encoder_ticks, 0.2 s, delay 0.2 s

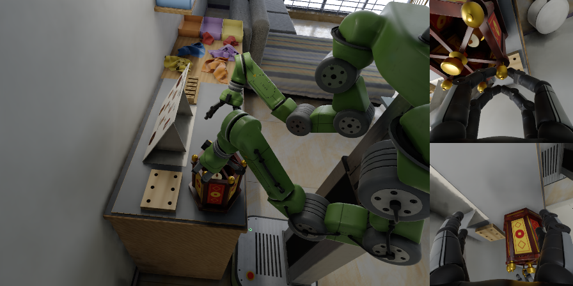R joints 31 -40 84 74 136 162 -65, 401 -267 972, 18 38 -90, -91 42 0, 126, tips 18 -74 147, 18 74 146, -18 74 147, -18 -74 146. L joints -23 -28 76 88 117 150 28, 452 41 1039, 35 -14 -93, 38 92 0, 15, tips 18 16 146, 18 -15 146, -18 -5 146, -18 5 145. Torso joints 726. Base. Camera 417 472 1645, 1 -68 -74, -99 -10 8
2404,1587,3009,2892,3595,3893,1304,126,18,-74,147,18,74,146,-18,74,147,-18,-74,146,1786,1727,2916,3047,3384,3760,2368,15,18,16,146,18,-15,146,-18,-5,146,-18,5,145,726,0,0,2048

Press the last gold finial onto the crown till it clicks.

2404,1587,3009,2893,3595,3894,1303,126,18,-75,146,18,74,147,-18,74,146,-18,-74,146,1789,1731,2907,3049,3390,3755,2370,0,18,0,139,18,7,135,-18,17,133,-18,-15,133,726,0,0,2048
